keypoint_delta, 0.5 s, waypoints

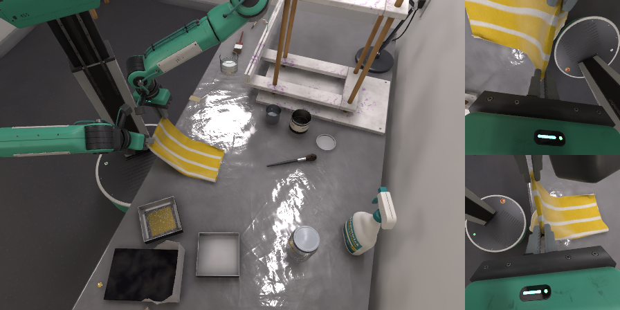R -290 815 549, 35 79 50, 92 -20 -34, 8. L -255 814 656, 12 99 4, -95 10 29, 8. Camera 948, -1 86 52, 100 1 0

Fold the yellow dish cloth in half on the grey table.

R521497482507494507514490503 L530492478487500515496502512
